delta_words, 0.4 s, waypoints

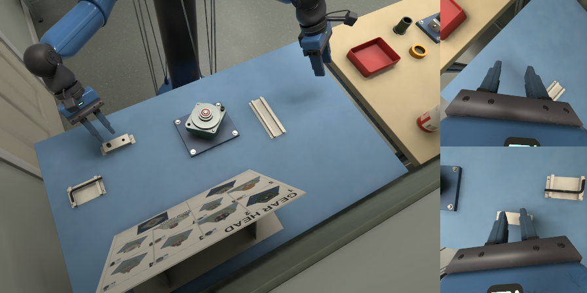R -301 675 332, 39 82 -41, -73 1 -68, 26. L 328 618 541, 47 85 -25, -48 0 -88, 47. Base. Camera 763, 3 92 40, 100 -3 0

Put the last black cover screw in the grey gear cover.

R left 12 down 21 near 3 cw 2 L right 0 B500500500
